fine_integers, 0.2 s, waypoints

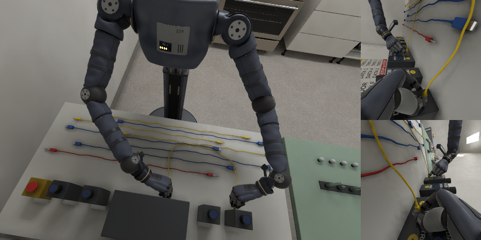R 630 66 42, 60 26 -76, -22 96 15, 0, tips 27 48 120, 15 64 126, 7 45 63, -10 43 56, -22 42 51. L 619 373 43, 64 -7 -77, 10 99 0, 0, tips 15 -39 123, 16 -58 125, 7 -45 63, -11 -43 56, -22 -42 51. Base. Camera 698 86 850, -49 -1 -87, -14 99 7
63025,6608,4158,-2116,24392,2821,0,2737,4835,12000,1493,6375,12638,684,4531,6293,-980,4272,5618,-2172,4224,5059,61937,37323,4329,1252,24410,-472,0,1523,-3942,12312,1638,-5839,12495,673,-4468,6251,-1053,-4290,5627,-2174,-4190,5115,0,0,0

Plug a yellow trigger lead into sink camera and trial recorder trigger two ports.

63934,6151,3917,-1706,24554,1268,51,1937,6535,11100,2193,2675,10938,679,4492,6323,-1017,4208,5634,-2161,4226,5044,62663,37248,4297,1251,24388,-461,12,1319,-7059,10704,2326,-2148,10292,668,-4470,6243,-993,-4261,5620,-2158,-4165,5192,-12,0,0
